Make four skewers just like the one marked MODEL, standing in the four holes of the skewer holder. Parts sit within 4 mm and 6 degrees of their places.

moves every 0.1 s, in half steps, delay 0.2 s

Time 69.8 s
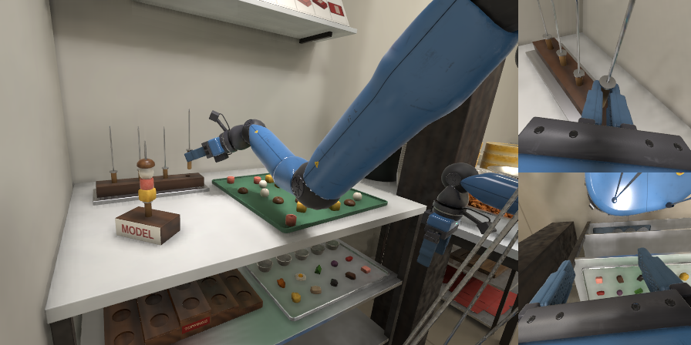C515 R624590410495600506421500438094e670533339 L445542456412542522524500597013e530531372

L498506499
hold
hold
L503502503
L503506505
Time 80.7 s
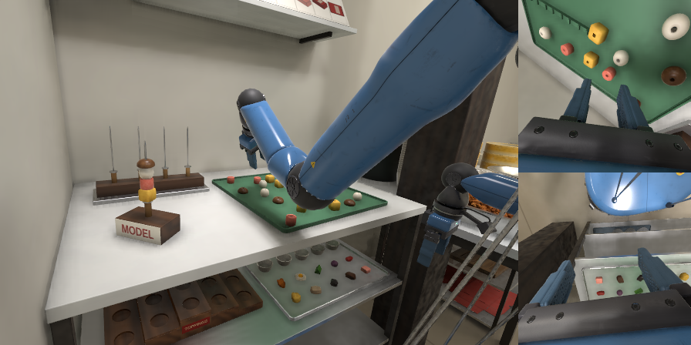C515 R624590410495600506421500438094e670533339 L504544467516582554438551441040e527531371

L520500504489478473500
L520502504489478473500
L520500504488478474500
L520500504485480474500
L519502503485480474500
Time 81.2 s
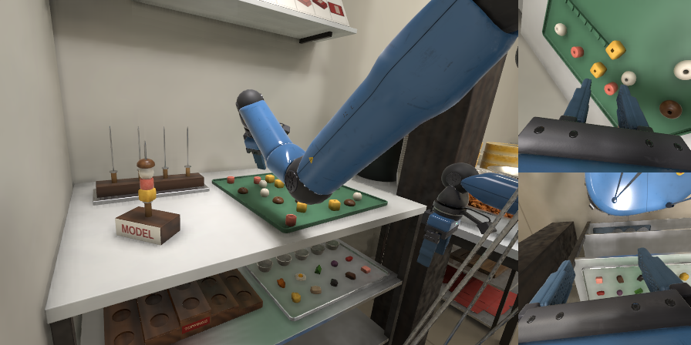C515 R624590410495600506421500438094e670533339 L509544468527582550466557425040e527529374

L519502503485478474500
L517500504484478476500
L517500504481478476500
L519502503480478478500
L519500503480478478500
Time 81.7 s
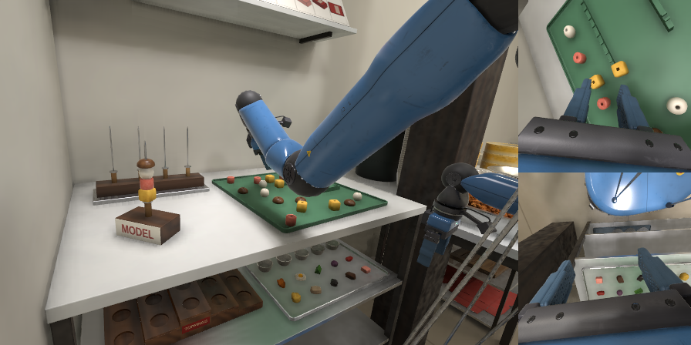C515 R624590410495600506421500438094e670533339 L514544469537582544496548412040e526526377

L519500503478478479500
L517502504480478480500
L517500504479478482500
L519500503476478482500
L519500503476478482500
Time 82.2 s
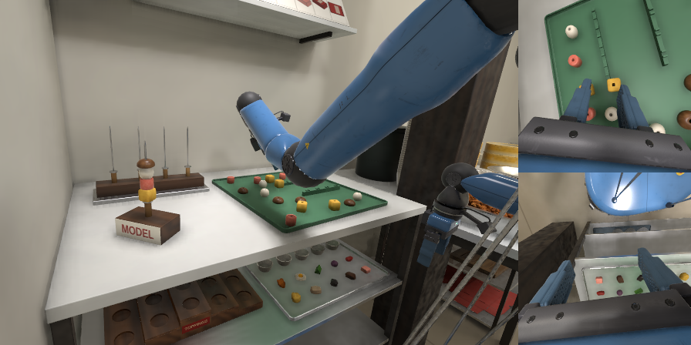C515 R624590410495600506421500438094e670533339 L519545470545582536524528407040e526522381

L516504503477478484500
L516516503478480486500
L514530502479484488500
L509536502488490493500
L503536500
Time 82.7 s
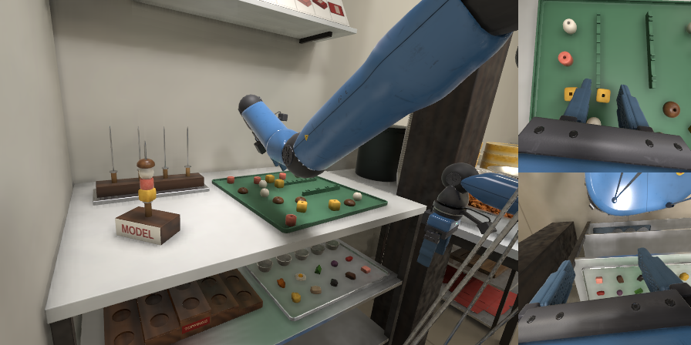C515 R624590410495600506421500438094e670533339 L524549471551582527544502410040e526518384

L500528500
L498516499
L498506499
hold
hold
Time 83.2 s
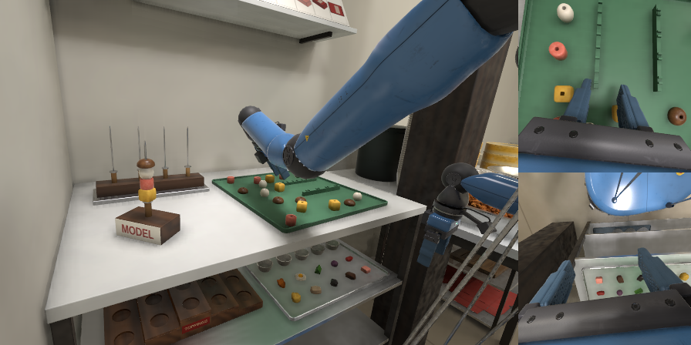C515 R624590410495600506421500438094e670533339 L524555471551582526545500411040e526519383

hold
hold
L499498492500496500500
L498496480500488500500
L498496462500480500500
L496496449500472500500
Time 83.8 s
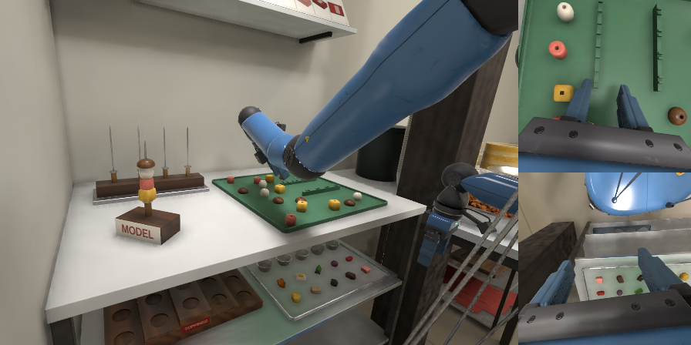C515 R624590410495600505421500438094e670533339 L524555470550582528547501412040e527522381

L493498447498470499500
L493502452498472499500
L499516470500482500500
L502528488
L501532498
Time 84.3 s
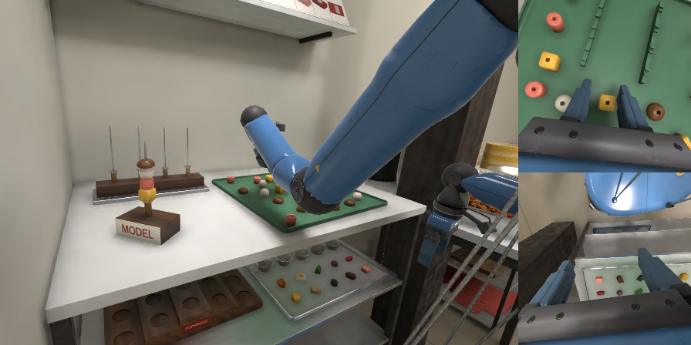C515 R624590410495600506421500438094e670533339 L523555457542582539568500426040e532535367

L500530500
L500522500
L498512499
L498506499
L500502500
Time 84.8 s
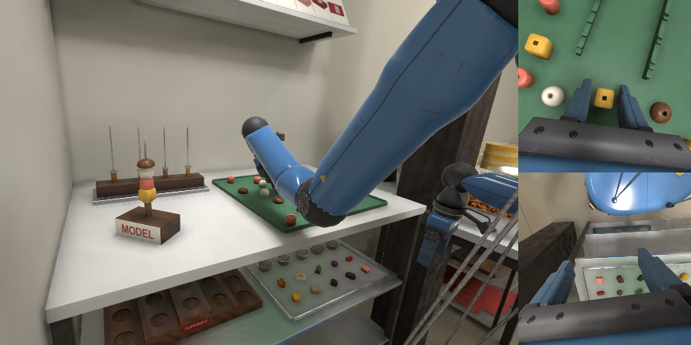C515 R624590410495600506421500438094e670533339 L523562457542582540568500427040e532537365

hold
hold
L500498500500500500482
hold
hold
hold
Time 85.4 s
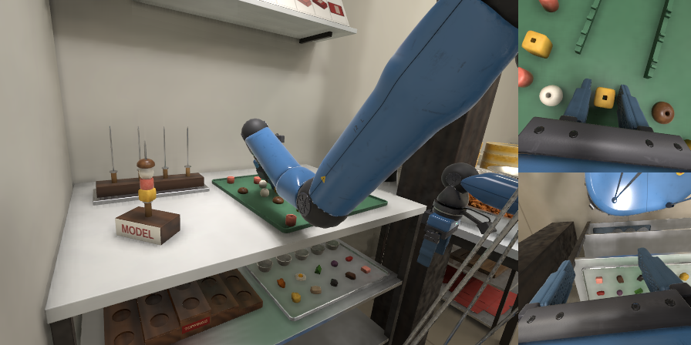C515 R624590410495600506421500438094e670533339 L523562457542582539568500427037e532537365

hold
hold
L500494500500500500495
L500488500
L500474500
L496462499500498500500
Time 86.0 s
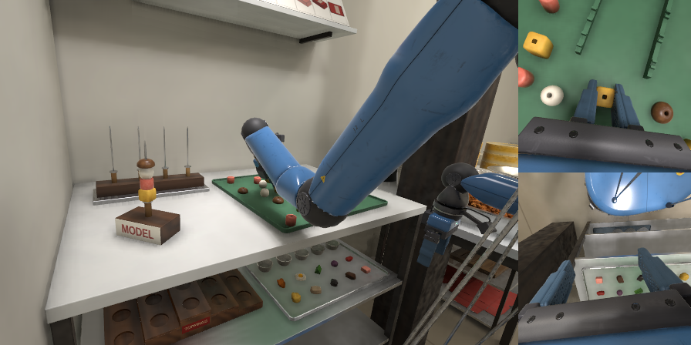C515 R624590410495600506421500438094e670533339 L523561457542582540568500427024e532537365

L477452496500492500500
L454450490498484499500
L432454482500478500500
L418460476500474500500
L414464478500472500500
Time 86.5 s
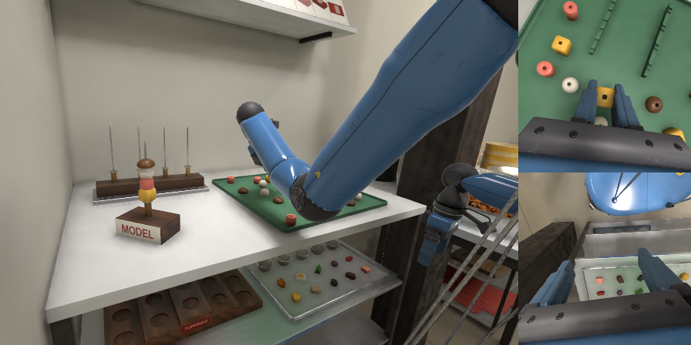C515 R624590410495600506421500438094e670533339 L513549454537582544576500435024e528535366

L414466478500470500500
L414468478500470500500
L413468476500470500500
L410464477500472500500
L410464477499472502500
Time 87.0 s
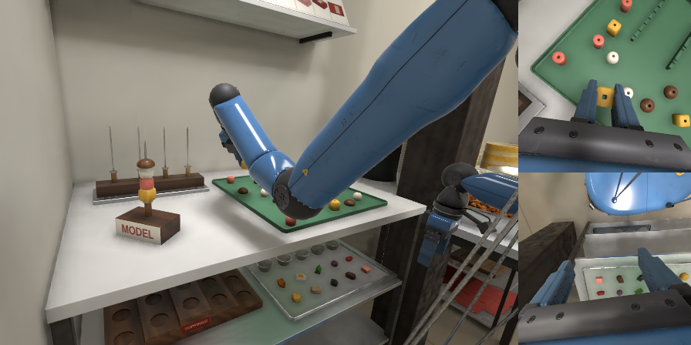C515 R624590410495600506421500438094e670533339 L489540448524582553591500459024e519532363

L413464476499470502500
L414464475500470500500
L411464475500470500500
L410466474500472500500
L410466474500472500500
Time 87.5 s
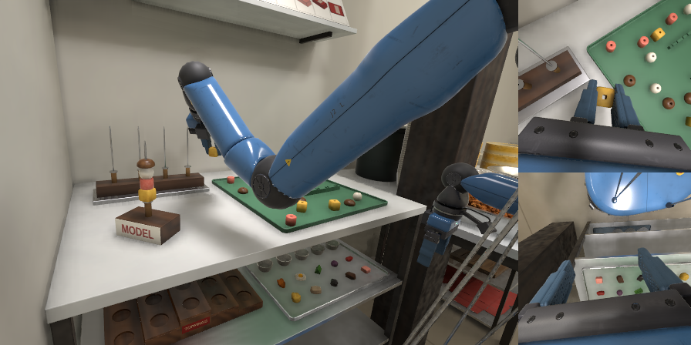C515 R624590410495600506421500438094e670533339 L465530441509582557599499486024e508527362

L411466475500470503500
L413466476500470503500
L416464476500470500500
L413464476500470500500
L410466477500470500500
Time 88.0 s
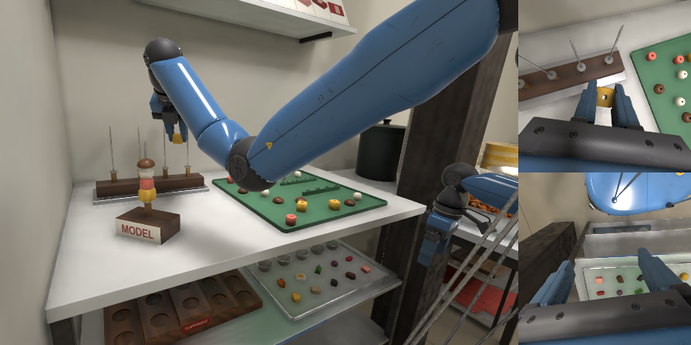C515 R624590410495600506421500438094e670533339 L440521434493582557599500513024e498518361

L410468474499472502500
L409466471500472503500
L410466477502470501500
L412468483500472500500
L422478502499478502500
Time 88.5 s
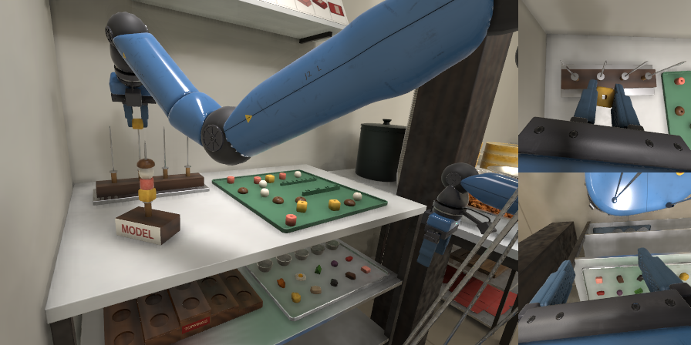C515 R624590410495600506421500438094e670533339 L415512427477582553592499540024e487506361

L432490519500484503500
L453502528
L473510529
L489512519
L497510510500500500500
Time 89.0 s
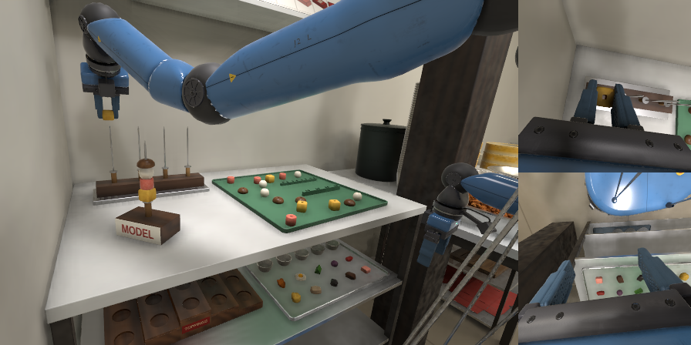C515 R624590410495600506421500438094e670533339 L399510430471582549586500551024e481491363

hold
hold
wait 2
L502502501
L502506501
L502510501
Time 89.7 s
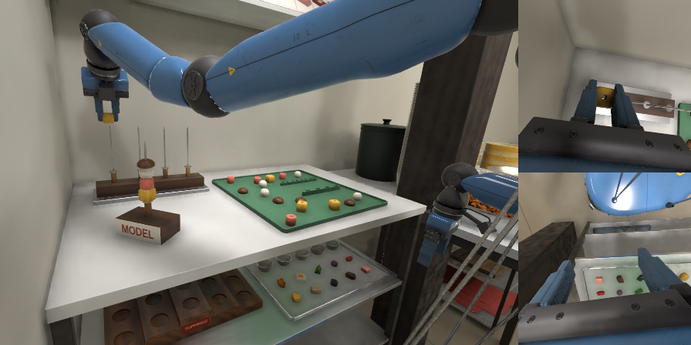C515 R624590410495600506421500438094e670533339 L399511432471582549586500551024e481490364

L502514501
L502516501
L502516501
L501520498
L500526497
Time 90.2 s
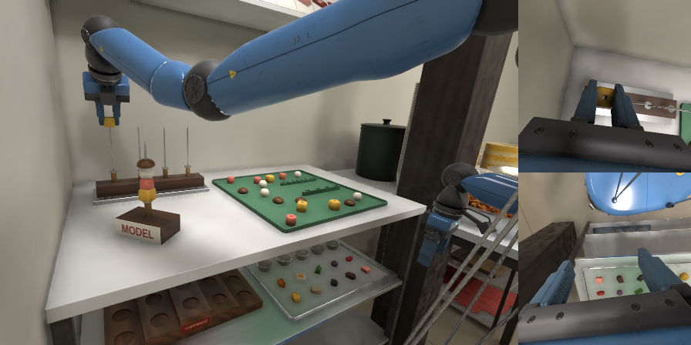C515 R624590410495600506421500438094e670533339 L399515432471582549586500551024e481492364

L498540499
L500552500
L500556500
L500554500
L500556500
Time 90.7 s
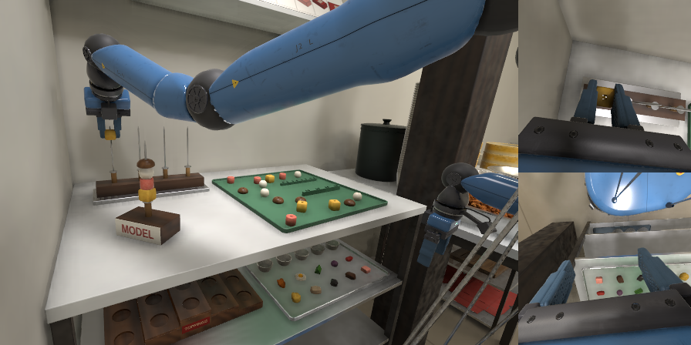C515 R624590410495600506421500438094e670533339 L399525432471582549586500551024e483496363

L500552500
L500544500
L501538498
L501530498
L500524500
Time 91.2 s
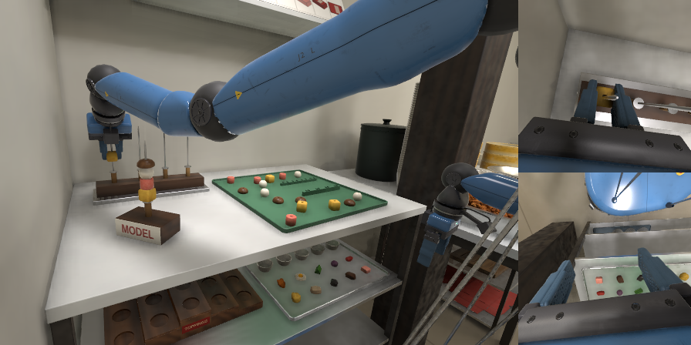C515 R624590410495600506421500438094e670533339 L399539432471582549586500551024e484500362

L500516500
L500512500
hold
hold
L501500498500500500516
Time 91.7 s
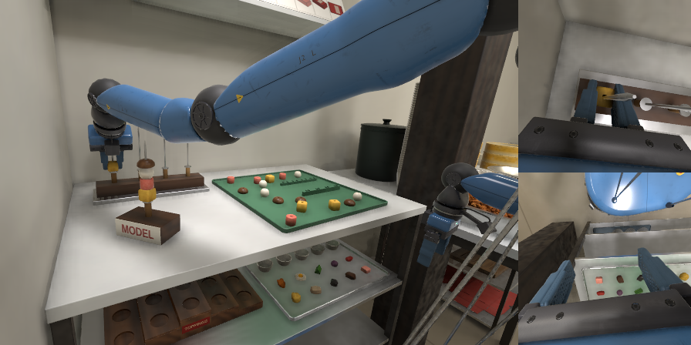C515 R624590410495600506421500438094e670533339 L399545432471582550586500551024e484501362

hold
hold
hold
hold
hold
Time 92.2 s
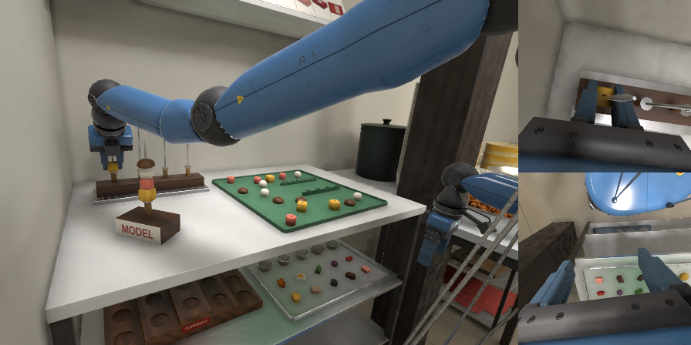C515 R624590410495600506421500438094e670533339 L399545432471582550586500551031e485501362

hold
hold
L501496498
L504490495
L509482486
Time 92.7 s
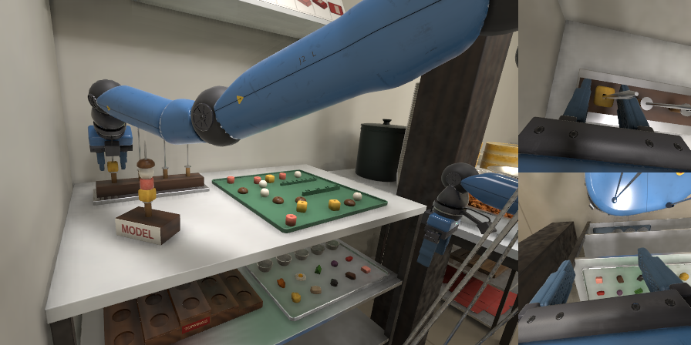C515 R624590410495600506421500438094e670533339 L399545432471582550586500551040e485501362

L510474479
L515464473
L521454468
L531446466500502500500
L541446469500506500500
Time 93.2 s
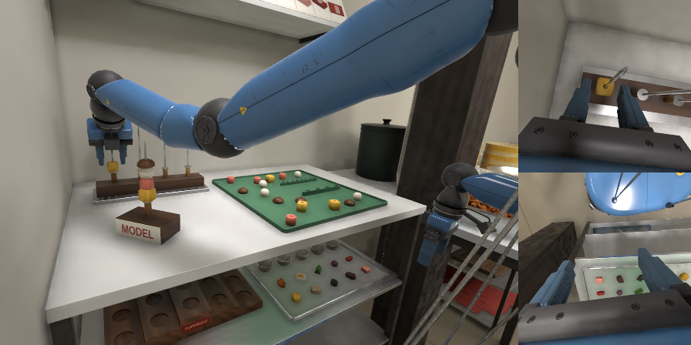C515 R624590410496600506421500438094e670533339 L402538427471582550586500551040e487508358

L562468495500514500500
L581494521498522499500
L590512539498526499500
L592516543501526498500
L594516540501526498500
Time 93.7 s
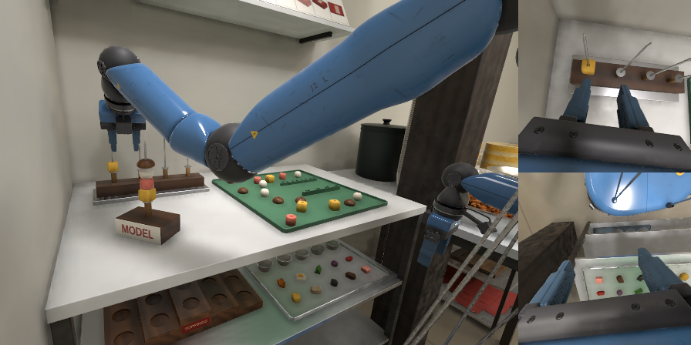C515 R624590410496600506421500438094e670533339 L418529425476582553592501540040e494518357

L593514536500526500500
L587516536498526499500
L586518538498528499500
L586516538500526500500
L588516538501526498500
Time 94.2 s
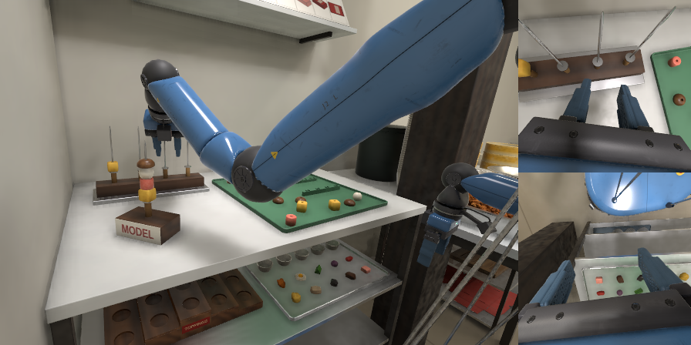C515 R624590410496600506421500438094e670533339 L443534436490582557599500517040e505525360

L590514539501526498500
L589514541500526500500
L585516542500528500500
L578516544500530500500
L571516549498532499500
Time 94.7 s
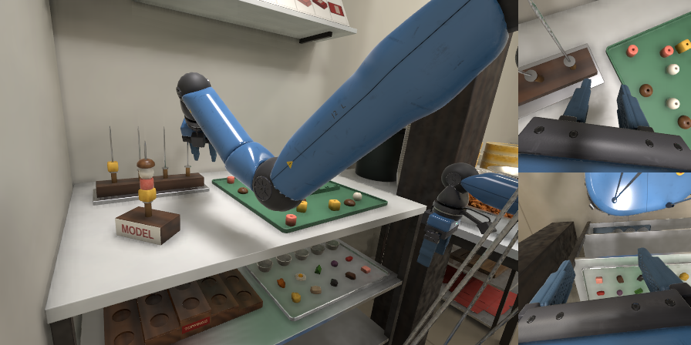C515 R624590410496600506421500438094e670533339 L467538447504582557600501492040e514529363

L568516552500532497500
L565516550501532498500
L564516548502534501500
L562516547500534500500
L562516547500532500500
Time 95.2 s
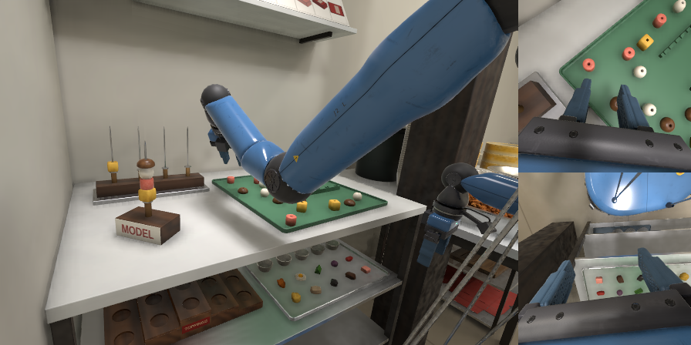C515 R624590410496600506421500438094e670533339 L486543461522582553593500462040e518526371

L563516550500532500500
L563518550500532500500
L561520549500532500500
L561520546500534500500
L558518543501532498500
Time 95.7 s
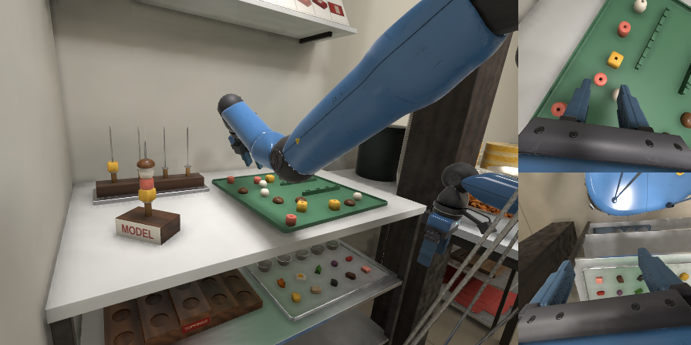C515 R624590410496600506421500438094e670533339 L504549475537582543576500435040e520517383

L550520540503528500500
L533530525502518501500
L514538512500508500500
L503538503
L499532502
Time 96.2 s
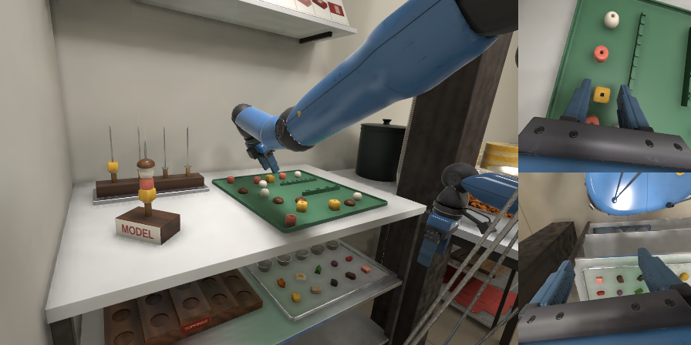C515 R624590410495600506421500438094e670533339 L516556484547582533558500419040e522505392

L500524500
L500514500
hold
hold
hold
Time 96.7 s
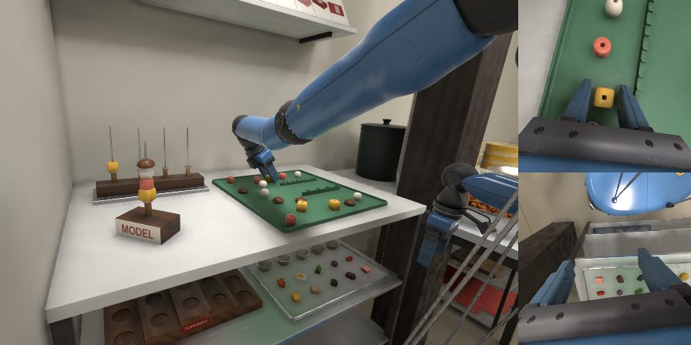C515 R624590410495600506421500438094e670533339 L516563485547582533558500418040e521503393

hold
L500500500500500500481
hold
hold
hold
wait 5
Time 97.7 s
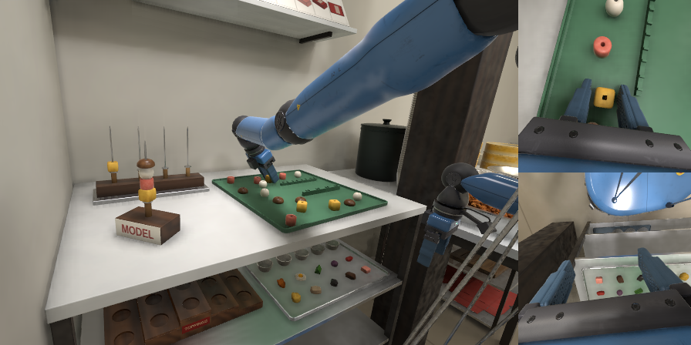C515 R624590410495600506421500438094e670533339 L516563485547582533558500418026e521503393

hold
L500500500500500500495
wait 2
L498494499
L500486497
L501474498
L498462499500498500500
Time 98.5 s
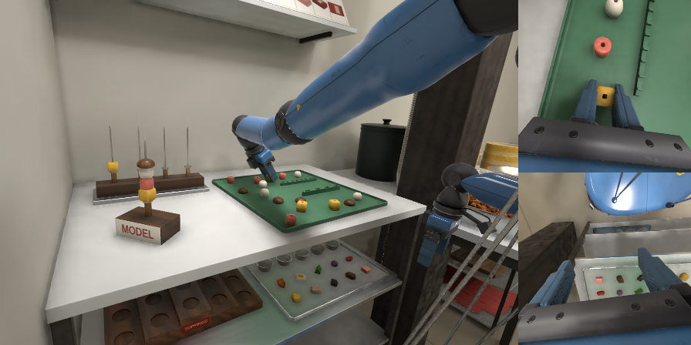C515 R624590410495600506421500438094e670533339 L516561485547582534558500418025e521504393

L484452491500492500500
L467446477500482500500
L453450466500474500500
L445456459500468500500
L442460457498466499500
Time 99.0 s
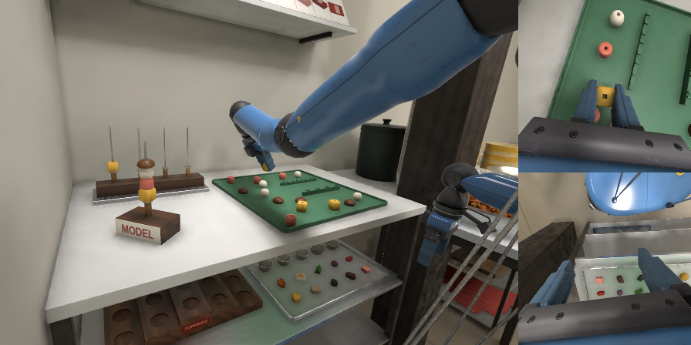C515 R624590410495600505422500438094e670533339 L510549480542582539568501426025e521512387

L442462457498466499500
L441462458500468500500
L438464459500468500500
L438464459500466500500
L439462457500466500500
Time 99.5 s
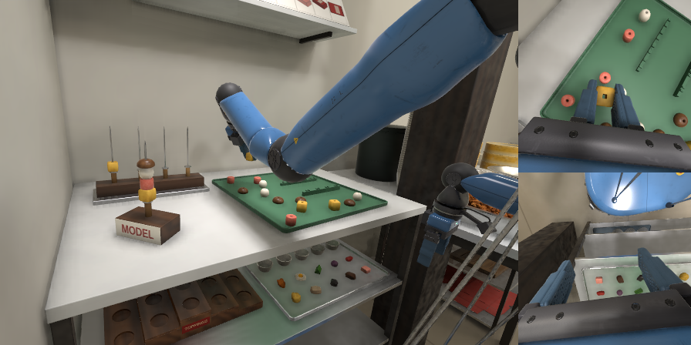C515 R624590410495600506421500438094e670533339 L493538468528582551588500452025e517521377

L439462457500466500500
L441462458498468499500
L438462459498468499500
L433462459500466500500
L427466459500468500500
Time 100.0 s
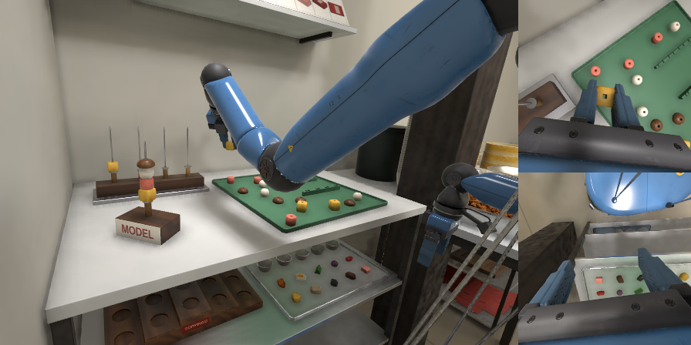C515 R624590410495600506421500438094e670533339 L477527456511582557598500482025e513523371

L422468463499470502500
L416470466499470502500
L415472468500470500500
L416474466500470500500
L415474465500470500500
